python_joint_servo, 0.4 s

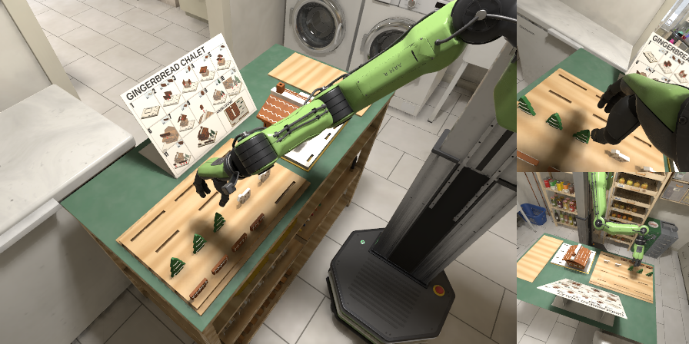R joints 16 36 89 -95 82, 501 -492 164, 14 1 -99, 5 -100 0, 39, tips 15 20 124, 24 74 125, 7 74 125, -10 41 66. Torso joints 862. Base. Camera 781 -113 836, -48 -40 -78, -63 78 -1
arm.servo_j([0.286, 0.636, 1.561, -1.650, 1.440])
arm.gripper.move(0.039)
arm.move_thumb(0.015, 0.020, 0.124)
arm.move_index(0.024, 0.074, 0.125)
arm.move_middle(0.007, 0.074, 0.125)
arm.move_ring(-0.010, 0.041, 0.066)
torso.move(0.862)
base.move(0.000, 0.000, 0.000)

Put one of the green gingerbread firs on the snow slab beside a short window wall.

arm.servo_j([0.293, 0.639, 1.569, -1.665, 1.435])
arm.move_ring(-0.010, 0.041, 0.065)
torso.move(0.815)
